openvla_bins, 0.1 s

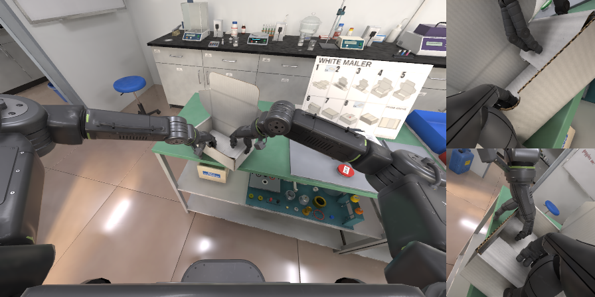R 65 1 552, 0 67 74, -78 -46 42, 41, tips 13 16 105, 18 70 107, 3 71 105, -11 75 102, -23 77 91. L -65 10 614, 2 65 76, -63 60 -49, 66, tips 12 0 105, 18 -78 105, 2 -79 106, -10 -79 102, -23 -79 90. Base. Head 0 48. Camera 1277, 0 -67 -74

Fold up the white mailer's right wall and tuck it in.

128 130 129 128 128 128 30 128 129 128 128 127 127 128 126 128 128 126 128 128 126 128 128 128 128 128 128 128 222 128 128 128 128 128 128 128 128 128 128 128 128 128 128 128 128 128 128 128 128
